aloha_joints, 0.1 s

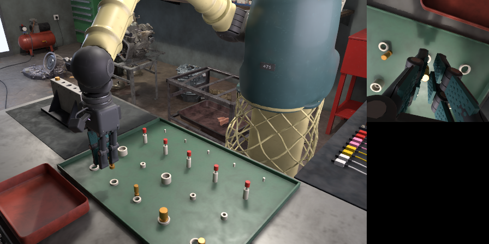R joints 124 10 24 72 -30 -60 32, 920 -149 95, 0 0 -100, -16 -99 0, 12. Torso joints 583. Camera 1322 344 522, -74 -48 -48, -55 84 0
[2.170, 0.172, 0.421, 1.250, -0.517, -1.044, 0.556, 0.11, 0.583]

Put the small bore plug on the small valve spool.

[2.172, 0.172, 0.421, 1.248, -0.515, -1.048, 0.555, 0.06, 0.583]
